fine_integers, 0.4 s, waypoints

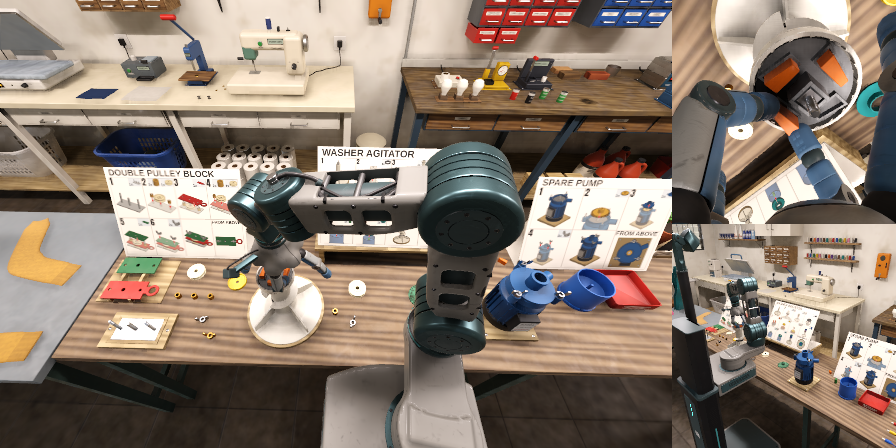R 345 303 217, 14 1 -99, 99 -1 14, 18, tips 0 -18 157, 97 0 156, 0 19 157, -97 0 156. Base. Head 3 49. Camera 18 167 764, 66 3 -75, 5 -100 0
34548,30308,21729,21646,21421,1569,1818,0,-1838,15662,9730,0,15610,0,1879,15655,-9722,0,15624,0,0,0,524,8482

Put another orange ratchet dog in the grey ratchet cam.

34278,30279,21700,21983,21740,836,338,0,-686,15118,9720,0,15617,0,-169,14495,-9758,0,15584,-2,1,2,546,8480
